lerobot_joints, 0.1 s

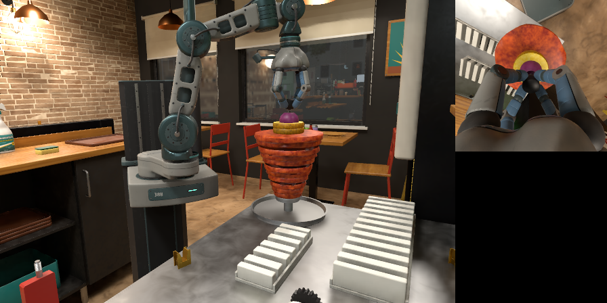R joints -19 -56 4 77 1 98 -38, 303 378 351, 0 0 -100, -39 92 0, 25, tips 0 -22 156, 21 0 157, 0 22 157, -22 0 157. Torso joints 565. Base. Camera 1122 -96 382, -93 31 -19, 32 95 -3
{"j1.pos": -19.1, "j2.pos": -56.0, "j3.pos": 4.5, "j4.pos": 77.0, "j5.pos": 0.5, "j6.pos": 98.4, "j7.pos": -38.1, "grip.pos": 15, "thumb_x.pos": 0.0, "thumb_y.pos": -21.7, "thumb_z.pos": 156.0, "index_x.pos": 21.3, "index_y.pos": 0.0, "index_z.pos": 157.1, "middle_x.pos": 0.0, "middle_y.pos": 21.9, "middle_z.pos": 156.7, "ring_x.pos": -22.3, "ring_y.pos": 0.0, "ring_z.pos": 157.0, "t1.pos": 564.8, "forward.pos": 0.0, "left.pos": 0.0, "turn_left.pos": 0.0}

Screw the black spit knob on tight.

{"j1.pos": -21.8, "j2.pos": -52.3, "j3.pos": 2.9, "j4.pos": 78.8, "j5.pos": 0.2, "j6.pos": 98.2, "j7.pos": -9.7, "grip.pos": 6, "thumb_x.pos": 0.0, "thumb_y.pos": 7.5, "thumb_z.pos": 138.1, "index_x.pos": -22.3, "index_y.pos": 0.0, "index_z.pos": 123.7, "middle_x.pos": 0.0, "middle_y.pos": -20.7, "middle_z.pos": 124.6, "ring_x.pos": 21.3, "ring_y.pos": 0.0, "ring_z.pos": 123.8, "t1.pos": 564.9, "forward.pos": 0.0, "left.pos": 0.0, "turn_left.pos": 0.0}
